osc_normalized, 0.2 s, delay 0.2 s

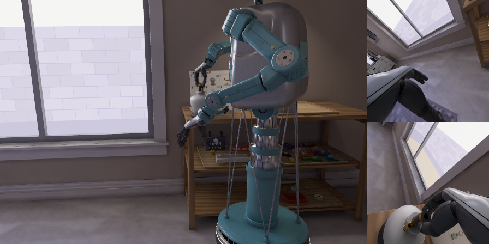R 463 -190 940, 0 0 -100, 97 -26 0, 25, tips 15 25 124, 24 65 125, 7 64 126. L 180 374 748, 0 0 -100, -100 0 0, 96, tips 15 12 123, 21 -106 124, 4 -106 125. Base. Camera -387 1330 1097, 53 -82 -22, -84 -54 -2

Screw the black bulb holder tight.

[-0.004, -0.003, -0.012, 0.001, -0.001, -0.246, 0.87, 0.012, 0.125, -0.057, -0.017, -0.062, -0.029, -0.001, -0.058, -0.029, 0.000, 0.000, 0.000, 0.000, 0.000, 0.000, -1.00, 0.000, 0.000, 0.000, 0.000, 0.000, 0.000, 0.000, 0.000, 0.000, 0.000, 0.000, 0.000]
